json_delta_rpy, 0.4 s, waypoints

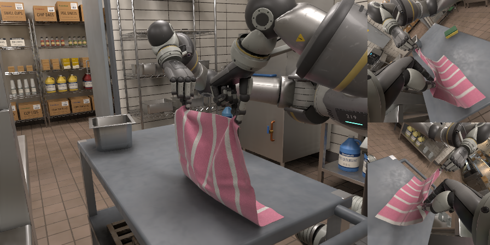R 725 -170 1071, 0 0 -100, 0 100 0, 0, tips 12 31 106, 14 42 105, 5 38 53, -9 36 47, -18 35 43. L 724 22 1075, 0 0 -100, 1 100 0, 0, tips 12 -31 105, 14 -42 105, 5 -38 53, -8 -36 47, -18 -35 43. Camera 1069 449 1201, -46 -85 -24, -87 48 -4

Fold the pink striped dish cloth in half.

{"right": {"position": {"x": 49.1, "y": -0.3, "z": -48.2}, "rotation": {"roll": -0.1, "pitch": -0.1, "yaw": -0.1}, "thumb": {"thumb_x": 3.0, "thumb_y": 19.1, "thumb_z": -7.0}, "index": {"index_x": 3.0, "index_y": -15.6, "index_z": -7.2}, "middle": {"middle_x": 0.0, "middle_y": 0.0, "middle_z": -0.1}, "ring": {"ring_x": -0.2, "ring_y": 0.2, "ring_z": -0.3}, "little": {"little_x": 0.7, "little_y": -0.8, "little_z": 0.7}}, "left": {"position": {"x": 48.7, "y": 0.5, "z": -48.7}, "rotation": {"roll": 0.0, "pitch": -0.1, "yaw": 0.0}, "thumb": {"thumb_x": 2.3, "thumb_y": -18.6, "thumb_z": -7.4}, "index": {"index_x": 3.0, "index_y": 17.2, "index_z": -7.8}, "middle": {"middle_x": 0.0, "middle_y": 0.0, "middle_z": -0.1}, "ring": {"ring_x": -0.5, "ring_y": 0.6, "ring_z": 0.6}, "little": {"little_x": 0.6, "little_y": 0.7, "little_z": 0.6}}}
